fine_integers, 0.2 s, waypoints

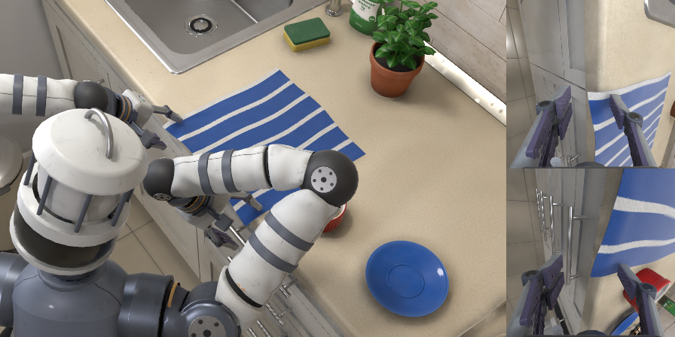R 283 -233 0, 22 -53 -82, 69 -50 52, 74. L 482 -42 3, 44 -44 -79, 56 -55 62, 53. Camera -342 -306 1048, 58 5 -81, 14 -99 4
28271,-23284,18,22970,10492,-261,7395,48173,-4192,298,23129,9611,3332,5292

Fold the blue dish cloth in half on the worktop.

31373,-26438,318,23042,10538,-286,5497,50252,-6361,298,23216,9628,3317,4594
